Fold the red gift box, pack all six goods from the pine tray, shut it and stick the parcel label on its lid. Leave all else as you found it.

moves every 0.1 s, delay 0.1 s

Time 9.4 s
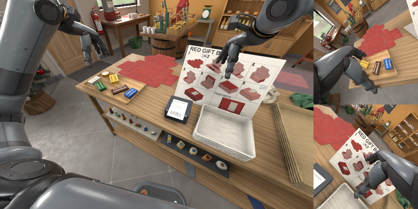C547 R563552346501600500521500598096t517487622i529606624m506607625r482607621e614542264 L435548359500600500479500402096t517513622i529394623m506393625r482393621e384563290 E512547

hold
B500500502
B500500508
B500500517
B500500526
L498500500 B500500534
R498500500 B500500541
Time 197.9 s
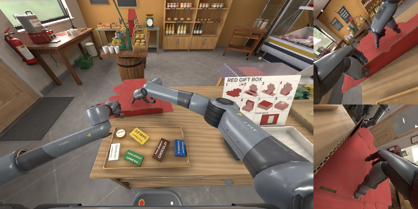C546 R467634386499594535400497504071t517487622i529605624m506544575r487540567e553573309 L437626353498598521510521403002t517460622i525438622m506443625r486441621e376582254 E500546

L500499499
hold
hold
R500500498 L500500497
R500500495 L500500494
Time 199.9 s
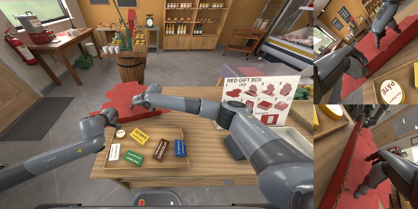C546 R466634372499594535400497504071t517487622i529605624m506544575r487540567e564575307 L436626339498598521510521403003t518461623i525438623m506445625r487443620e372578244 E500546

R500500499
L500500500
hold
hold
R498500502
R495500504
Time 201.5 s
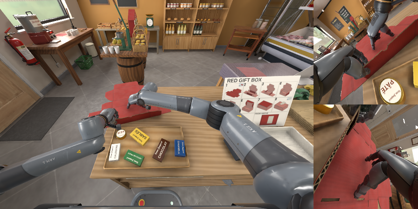C546 R460636376499594535400497504071t517487622i529605624m506544575r487540567e555575308 L436626338498598521510521403003t517461623i525438622m506445625r487443620e372578244 E500546

hold
R500502500
R500505501
R500507502
R500507502
R501508502
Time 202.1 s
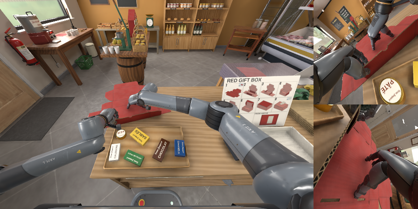C546 R460637377498594535400496504071t517487622i529606624m506544575r487540567e554575308 L436626338498598521510521403003t517461623i525438622m506445625r487443620e372578244 E500546

R501509503 Lt499485495i500504499m500512494
R501509503 Lt500483493i500506498
R501510502 Lt500480492i500507498m500513493
R501511503
Rt500502501i500499501 Lm500514493r500501500
hold
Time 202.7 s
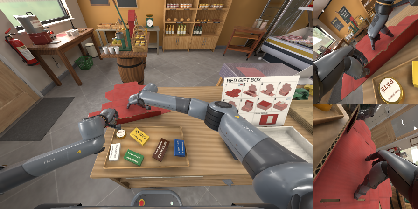C546 R459638378497594535400495504072t517486621i529606623m506544575r487540567e553576308 L436626339498598521510521403002t517461623i525439622m506445625r487443620e372578244 E500546

hold
Rt500503501
Rt500504501
R502511502
hold
Rt501505502
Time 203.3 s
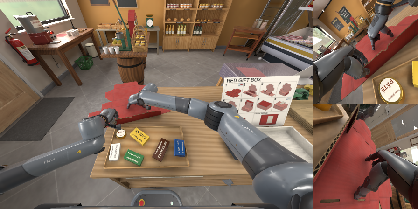C546 R459637378497594535400495504073t517485621i529605624m506544575r487540567e553576308 L436626339498598521510521403002t517461623i525439622m506445625r487444620e372578244 E500546

Rt501506502
Ri500499500 L499501502
Rt501506502
hold
Rt501507502
R502512502 Lt500484494i500506498m500511494
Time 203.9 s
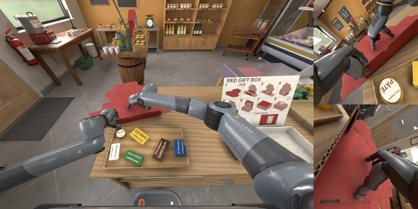C546 R459638378497594535400496504072t517485621i529605624m506544575r487540567e553576308 L436626339498598521510522403002t517461623i525439622m506445625r487444620e372578245 E500546

Lt500494498i500502499m500504498
Rt501508503 Lt500501500i500499500m500499500
Lt500501500m500499500r500498500
Rt502509503 Lt500502500i500498500m500498500r500497500
Lt500502500i500498500m500498500r500497500
Ri500499500 Lt500506500i501494501m500494500r499494500
Rt502509503 L500502502t499514500i501485502m500486499r499490500
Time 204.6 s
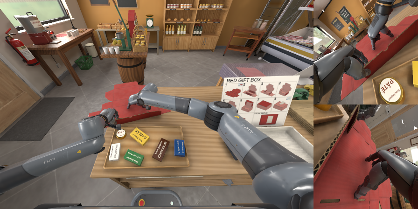C546 R459638378497593535400496504072t516486621i529605624m506544575r487540567e553576308 L436626339498598521510522403009t517464623i525435623m506442626r486441620e372578245 E500546

Lt499518500i502477501m500483499r499485500
Lt500516500i502475500m500484499r499488501
Li501486500m500491500r499489500
Li500498500
Rt502509503 L499501502i500504500
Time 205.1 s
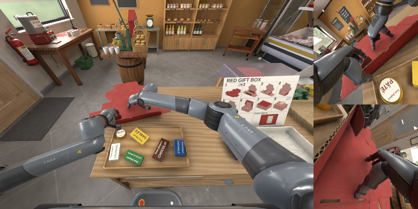C546 R459638378497593535400496504071t516487622i529605624m506544575r487540567e553576308 L436626339498598521510521403053t517484623i528407624m506422625r485423621e372578245 E500546

L497496502i500505500r500499500
Ri500499500 L496491502
Ri500499500 L495487502
Rt503509503 L494484503
Ri500500499 L494482503
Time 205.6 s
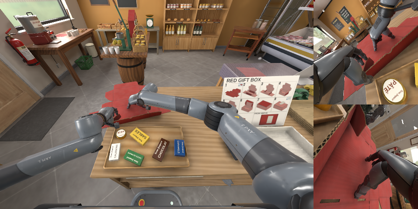C546 R459638378497593535400496504071t516487622i529605624m506544575r487540567e553576308 L435621339498598521510521403052t517485623i527412624m506422625r485421621e370573244 E500546

L495483502
Ri500501499 L493485503501502501500i500502500
Ri500501499 L491488505503505502500i500503500
Ri500502499 L490491507504509503500i500504500e496474490
L488495508505511504500i500505500e497473489
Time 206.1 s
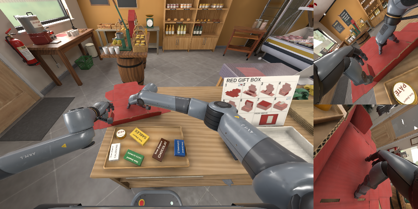C546 R459638378498593535400496504071t517487622i529606624m506544575r487540567e553576308 L431612339497597524506524403051t517485623i527414624m506422625r485421621e369565242 E500546

Ri500502499 L488497508506511504500i500505500
L489498508506511504500i500505500
R501513502i500503498 L491498507504509504500
L494499505503506502500
L496500504502504501500
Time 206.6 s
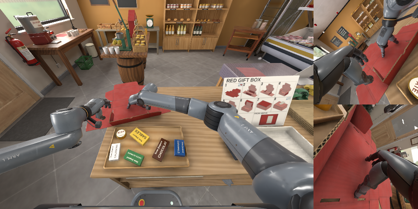C546 R459638378498593535400496504071t517487622i529606623m506544575r487540567e552576309 L426609343495594534484533407047t517485623i526421624m506422625r485421621e368554236 E500546

hold
Rt503508502
hold
Rt503508502
Ri501503498
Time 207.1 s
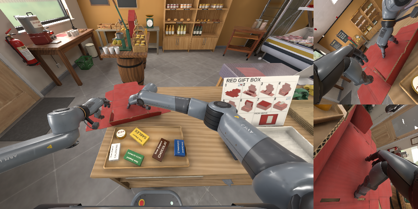C546 R459638378498593536400497504071t517487622i529607623m506544575r487540567e552576309 L425609343496593536481535408047t517485623i526422624m506422625r485421621e368554235 E500546

hold
L499503505
Rt503508503i501504498
hold
hold
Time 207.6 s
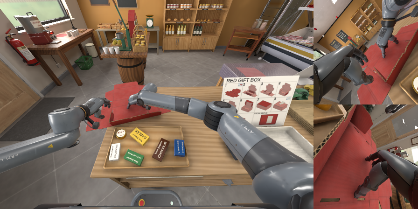C546 R459638378498593536400497504071t517487622i529607623m506544575r487540567e552576309 L425609344496593536481535408047t517485623i526422624m506422625r485421621e368554236 E500546

hold
Li500499500
Lt500505501i501494502m500508496r500503499
Rt503507502 Lt500514501i502484502m500525482r501517491
Lt500522500i502478500m500529468r503536470
Lt500522497i502481497m500524458r502534454
Rt502507502 Lt500514497m500511472r501519462
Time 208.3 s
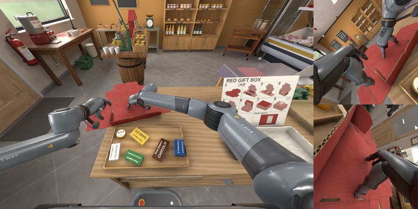C546 R459638378498593536400497504071t517488622i529607623m506544575r487540567e552576309 L425609344496593536481535408057t517499625i528405626m506445606r486442609e368554236 E500546

Lr500504477
Lm500501494r500500491
Lm500500496r500499495
Rt503506502i501504497
hold
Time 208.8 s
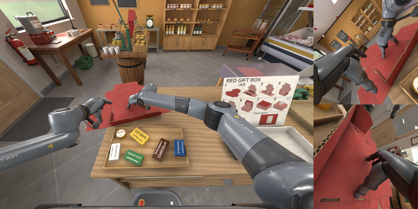C546 R459638378498593536400497504071t517487622i529607623m506544575r487540567e552576309 L425609344496593536481535408068t517512622i529399625m506456576r487460568e368554236 E500546

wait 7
Rt502506502
hold
hold
hold
L493502508501504500500t500490502i500501500
L487503514503508500500t500485502i499507500
L481504518505511500500t500483501i499509499
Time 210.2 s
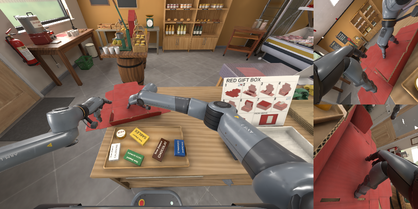C546 R459638378498593536400497504071t517488622i529607623m506544575r487540567e552576309 L423609346498592539475537410059t517504623i528402626m506456575r487459567e368554235 E500546

Rt503505501 L479505521507514500500t500488500i499508499
L478506523507515500500t500489500i499508499
L478506524507515501500t500492500i499511500
L478504524507515501500t500492500i499512500
L478504523506515500500t500496500i500505500
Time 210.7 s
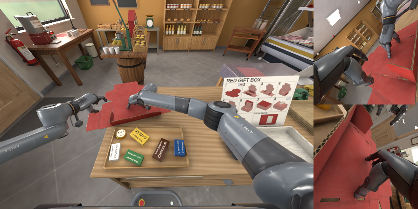C546 R459638378499593536400497504072t517487622i529608623m506544575r487540567e552576309 L412611358509586550451547427033t517487624i527419625m506456575r487459567e368559236 E500546

L478507524506515499500i500505500
L479510527507515499500
Rt503507502 L481516530506516499500t500498500
Rt503508502 L483521532505516498500t500495499i499506499m500500499r500500499
L483523533505516498500t500499500i500500499m500500499r500501500
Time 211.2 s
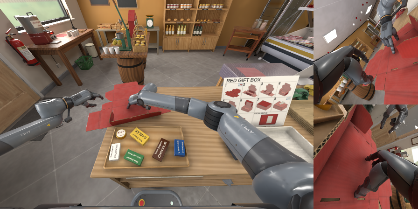C546 R459638378499593536400497504072t517487622i529608623m506544575r487540567e552576309 L402617372526579555434556451027t517484624i526425625m506456575r487459567e371569253 E500546

Rt503507502 L482523532504515499500i500499500m500500501
R500512502i500503498 L484526526503511499500m500500501
L488528518502507499500
L492527509501503500500r500499500
L494522504
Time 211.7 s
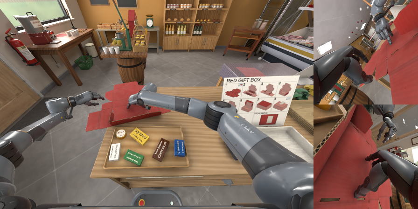C546 R459638378499594535400497504072t517487622i529608623m506544575r487540567e552576308 L396628382539575553427560468027t517484624i526424625m506456575r487460567e382580273 E500546

Rt502507502i500503498 L496514502
Rt502506501
hold
hold
Rt502505501
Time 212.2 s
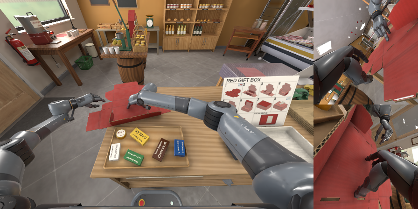C546 R459638378499594535400497504072t517488622i529608623m506544575r487540567e552576309 L395633383538576553427560467027t517484624i526424625m506456575r487459567e386583276 E500546

hold
Rt501504501i500502499 L498503503
hold
L499503502
Ri500502499
Rt502505501
hold
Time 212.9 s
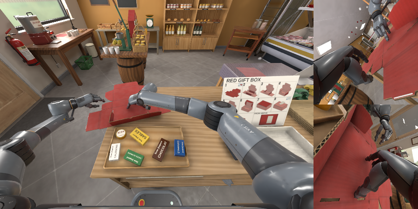C546 R459638378499594535400497504072t517487621i529608623m506544575r487540567e552576309 L395633383538576553427560467027t517484624i526424625m506456575r487459567e386584276 E500546

hold
Ri500502499 L499506503
L500510503
Ri500501499 L501514503
Ri500501499 L503516503
Ri500501499 L505514504
L507511505
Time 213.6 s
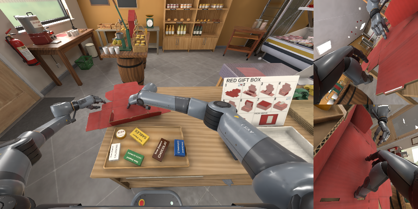C546 R459638378499594535400497504072t517487621i529607623m506544575r487540567e552576309 L395637383538576553427560467027t517484624i526424625m506456575r487459567e389586278 E500546

L510507506
L512503506
L508496505500500501500
Ri500502499 L503491504
Rt501505501 L501488503500500501500
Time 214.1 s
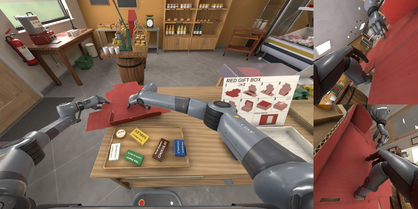C546 R459638378499594535400497504072t517487621i529607623m506544575r487540567e552576309 L401638385537576554426559467028t517484624i526424625m506456575r487459567e388586278 E500546

L501487504500500502500
L504487504499500503500
L507488505499500504500
L508489505499499504500
L508490505498499504500t500498500
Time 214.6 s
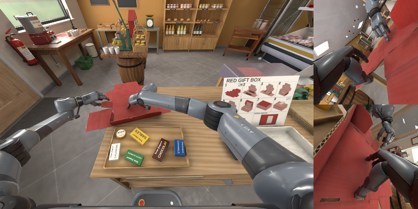C546 R459638378499594535400497504072t517487621i529607623m506544575r487540567e552576309 L403631386533578553424555467029t517485624i526424625m506456575r487459567e384581275 E500546

L506493504499500503500
L504496504499500502500
L501499503499500501500
Rt502505501
Lt500498499
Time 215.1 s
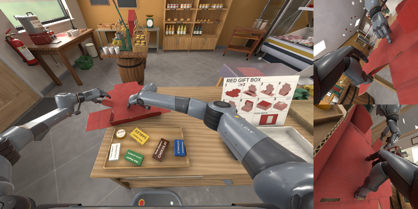C546 R459638378499594535400497504072t517487621i529607623m506544575r487540567e552576309 L406626387529580552421550465028t517484624i526424625m506456575r487459567e382577274 E500546

hold
hold
hold
L500502502
Lt499499500
hold
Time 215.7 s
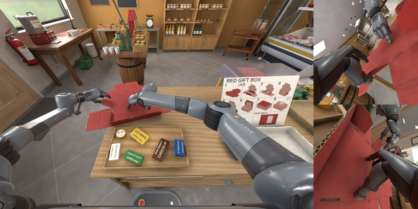C546 R459638378499594535400497504072t517487621i529607623m506544575r487540567e552576309 L406626387529580552421551466027t517484623i526424625m506456575r487459567e382577274 E500546

Ri500501499 Lt500499501
Ri500501499
Ri500501499
Ri500501499
Ri500501499
hold
hold
hold
hold
hold
Ri500502499 Lt501499499
hold
hold
hold
Lt500499500
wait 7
Lt500499501
hold
hold
hold
hold
hold
Lt500499499
Ri500501499
Ri500501499
Ri500501499
Ri500501499 L503500503499499502500
L507498504498499504500
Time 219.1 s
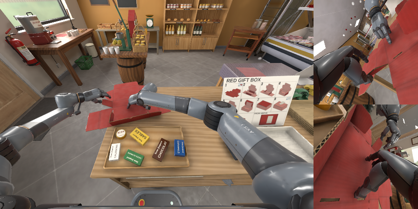C546 R459638378499594535400497504072t517487621i529607623m506544575r487540567e552576309 L406626387528581552421550465028t517484623i526424625m506456575r487459567e382577274 E500546

L510496505498499506500
L513495506497498508500
Ri500502499 L515496507496498508500
L516497507495498508500
L517499508495498508500t501498500
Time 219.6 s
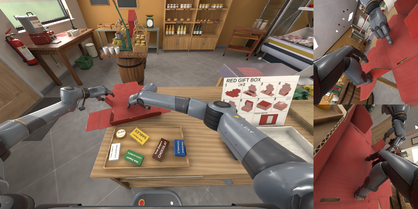C546 R459638378499594535400497504072t517487621i529607623m506544575r487540567e552576309 L414623389514587547416535460028t516484623i526424625m506456575r487459567e380569275 E500546

L516500508495498508500
L516501508494498507500
L515504508494498507500
L515506508495498507500
L515506508495498507500
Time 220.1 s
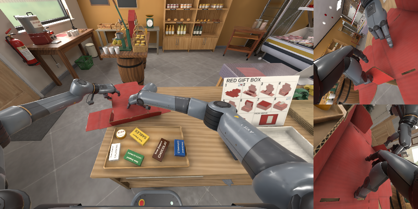C546 R459638378499593535400497504072t517487621i529607623m506544575r487540567e552576309 L422624391500592540413520454027t517484623i526424625m506456575r487459567e382563281 E500546

L514508508495498507500
L513511509496499506500
L513512508496499506500
L513512506496499506500t500498501
L511512505497499504500
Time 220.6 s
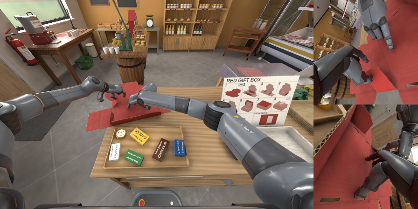C546 R459638378499593535400497504072t517487621i529607623m506544575r487540567e552576309 L430628394487594532413504450027t517484624i526424625m506456575r487459567e390557291 E500546

Rt501506502 L508513505498499503500
L506512505499499502500
L505509504499499501500
Rt501506501 L503506504t500499499
Rt502506501 Lt500500499
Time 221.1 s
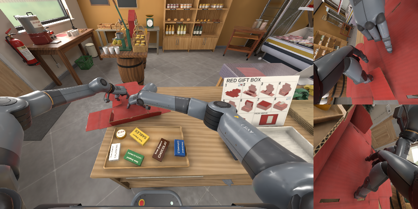C546 R459638378498594535400497504072t517486621i529607623m506544575r487540567e552576309 L433632395483594530414500449026t517483624i526424625m506456575r487459567e393557294 E500546

hold
hold
Rt502505501
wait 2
Ri500501499 Lt500501500
Ri500501499
Ri500501499 L498501502
Ri500501499 L495497501501501500500
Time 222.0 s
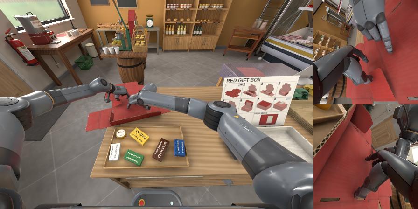C546 R459638378499593535400497504072t517487621i529608623m506544575r487540567e552576309 L433633396483594530414501449027t517484623i526424625m506456575r487459567e393558295 E500546

Ri500501499 L491492500501502499500
Ri500501499 L488489499502502498500
L486488498503503498500
Ri500501499 L483490497503503498500
L481493496503503498500
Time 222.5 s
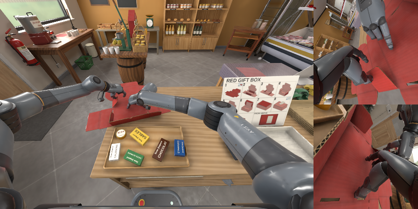C546 R459638378499593535400497504072t517487621i529608623m506544575r487540567e552576309 L428626394486593535412505453027t517484623i526424625m506456575r487459567e389556290 E500546

Ri500501499 L479497495504503498500
L479499495504503498500
L481503496503502498500
L484505496502502498500
Ri500501499 L486505497502502499500
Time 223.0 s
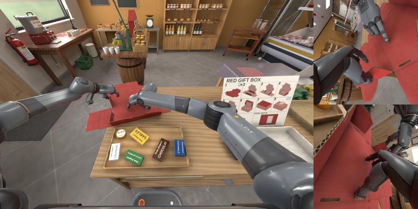C546 R459638378499593535400497504072t517487621i529607623m506544575r487540567e552576309 L417624390491590542410511458027t517484623i526424625m506456575r487459567e382559282 E500546

Ri500501499 L490504499502501499500
L495504501
L498503502
hold
hold
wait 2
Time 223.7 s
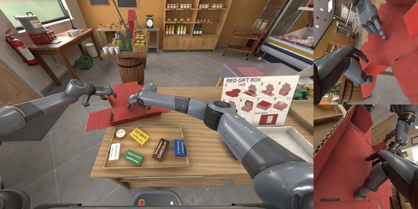C546 R459638378499593535400497504072t517487621i529607623m506544575r487540567e552576309 L414625389493590544410513459027t517484623i526424625m506456575r487459567e380561279 E500546

hold
hold
Ri500500499
hold
hold
hold
Ri500501499
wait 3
Lt500499500
L497503501t500495500i499505500
L496504500
L495504501t500495500
L494503501t500496500i499504500
Lt500496500i499504500
Ri500501499 Lt500496500i500504500
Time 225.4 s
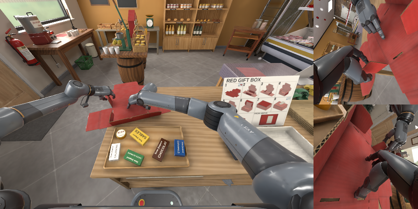C546 R459638378499593535400497504072t517487621i529607623m506544575r487540567e552576309 L412625388493590544410513459019t517478623i526429625m506456575r487459567e380561278 E500546

Ri500501499 Lt500496500i499505500
Ri500501499 Lt500496500i500505500
Ri500501499 Lt500496500i500505500
Ri500501499 Lt500496500i500505500
Ri500501499 Lt500496500i500505500
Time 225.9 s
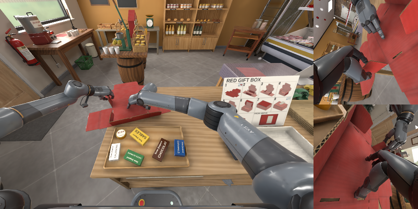C546 R459638378499593535400497504072t517487621i529607623m506544575r487540567e552576309 L412625388493590544410513459010t517473624i525437625m506456575r487459567e380561278 E500546

Ri500501499 Lt500496500i500505500
Ri500501499 Lt500496500i500505500
Ri500501499 Lt500496500i500505500
Ri500501499 Lt500496500i500505500
Ri500501499 Lt500495500i500506500
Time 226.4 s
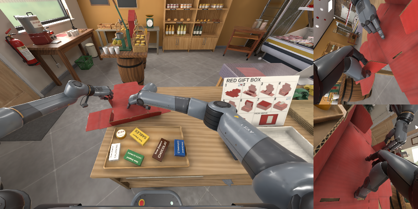C546 R459638378499593535400497504072t517487621i529607623m506544575r487540567e552576309 L412625388493590544410513459000t517466624i524445625m506456575r487459567e380561278 E500546

Ri500501499 Lt500495500
Ri500501499 Lt500495500
Ri500501499 Lt501489496i499512495m500500498r500500499
Ri500501499 Lt503478490i498524487m500500497r500500497
Ri500501499 L499503503t504469483i497533479
